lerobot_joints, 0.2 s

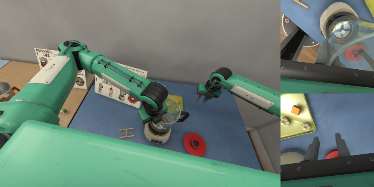R joints 65 52 -80 102 -107 83 -128, 563 -290 981, 0 0 -100, -4 -100 0, 36. L joints 82 18 -96 131 77 -87 -29, 328 -3 1072, 1 -5 -100, 61 -79 5, 5. Torso joints 788. Base. Head 12 54. Camera 126 12 1569, 57 12 -82, 20 -98 0
{"right_j1.pos": 64.7, "right_j2.pos": 52.4, "right_j3.pos": -79.9, "right_j4.pos": 102.2, "right_j5.pos": -107.1, "right_j6.pos": 83.3, "right_j7.pos": -128.0, "right_grip.pos": 33, "left_j1.pos": 81.8, "left_j2.pos": 18.3, "left_j3.pos": -95.7, "left_j4.pos": 131.5, "left_j5.pos": 76.6, "left_j6.pos": -86.6, "left_j7.pos": -28.6, "left_grip.pos": 5, "t1.pos": 788.3, "forward.pos": 0.0, "left.pos": 0.0, "turn_left.pos": 0.0, "pan.pos": 11.5, "tilt.pos": 54.5}

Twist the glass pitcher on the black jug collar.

{"right_j1.pos": 64.7, "right_j2.pos": 52.3, "right_j3.pos": -79.9, "right_j4.pos": 102.1, "right_j5.pos": -107.1, "right_j6.pos": 83.3, "right_j7.pos": -128.0, "right_grip.pos": 33, "left_j1.pos": 82.1, "left_j2.pos": 19.1, "left_j3.pos": -95.9, "left_j4.pos": 131.3, "left_j5.pos": 77.0, "left_j6.pos": -86.0, "left_j7.pos": -33.0, "left_grip.pos": 0, "t1.pos": 788.2, "forward.pos": 0.0, "left.pos": 0.1, "turn_left.pos": 0.0, "pan.pos": 11.7, "tilt.pos": 54.5}
